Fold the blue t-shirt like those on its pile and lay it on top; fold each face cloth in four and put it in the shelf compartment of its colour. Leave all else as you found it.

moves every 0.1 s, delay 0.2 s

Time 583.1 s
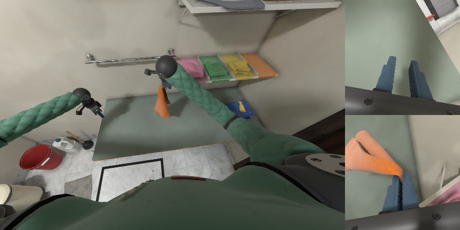C555 R490613386491584554488445583003e592645335 L369679372505600501425503566023e318593258 E491554

hold
hold
hold
hold
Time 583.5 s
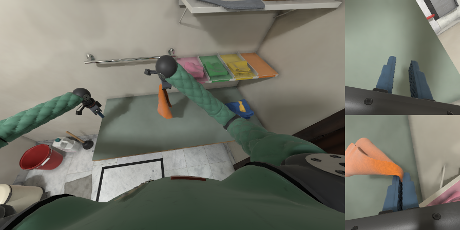C555 R490613386491584554488445583003e592645335 L369679372505600501425503566023e318593258 E491554

hold
hold
hold
hold
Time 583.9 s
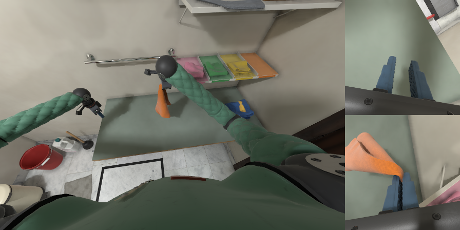C555 R490613386491584554488445583003e592645335 L369679372505600501425503566023e318593258 E491554

hold
hold
hold
hold
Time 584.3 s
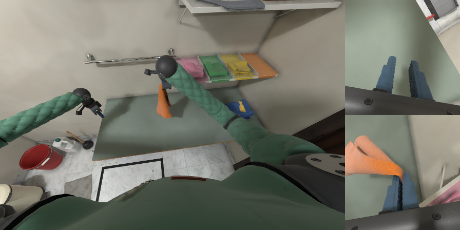C555 R490613386491584554488445583003e592645335 L369679372505600501425503566023e318593258 E491554

hold
hold
hold
hold
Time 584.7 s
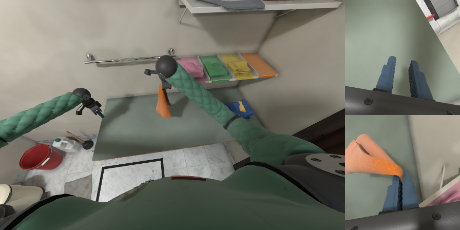C555 R490613386491584554488445583003e592645335 L369679372505600501425503566023e318593258 E491554

hold
hold
hold
hold
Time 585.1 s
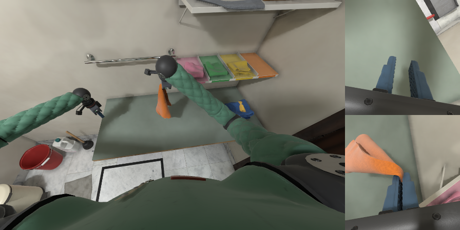C555 R490613386491584554488445583003e592645335 L369679372505600501425503566023e318593258 E491554

hold
hold
hold
hold
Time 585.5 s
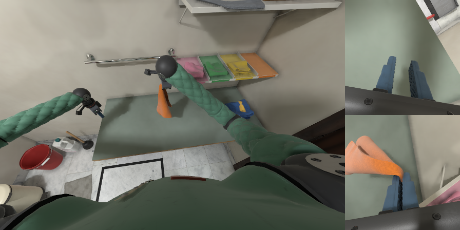C555 R490613386491584554488445583003e592645335 L369679372505600501425503566023e318593258 E491554

hold
hold
hold
hold
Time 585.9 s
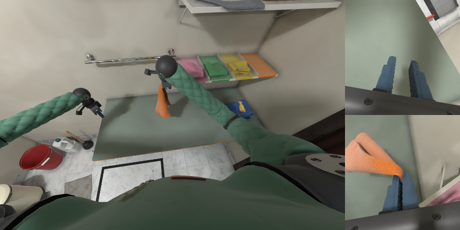C555 R490613386491584554488445583003e592645335 L369679372505600501425503566023e318593258 E491554

hold
hold
hold
hold
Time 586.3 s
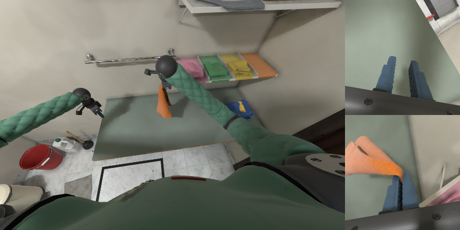C555 R490613386491584554488445583003e592645335 L369679372505600501425503566023e318593258 E491554

hold
hold
hold
hold
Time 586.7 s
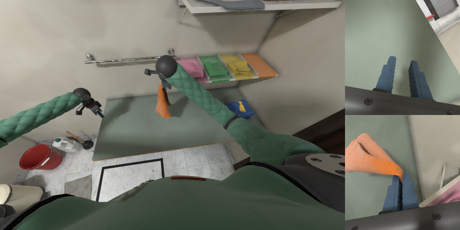C555 R490613386491584554488445583003e592645335 L369679372505600501425503566023e318593258 E491554

hold
hold
hold
hold
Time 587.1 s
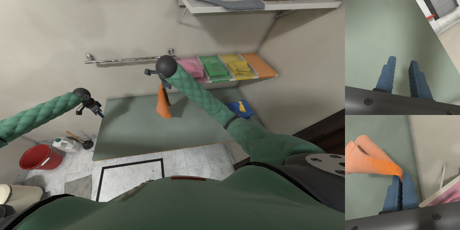C555 R490613386491584554488445583003e592645335 L369679372505600501425503566023e318593258 E491554

hold
hold
hold
hold
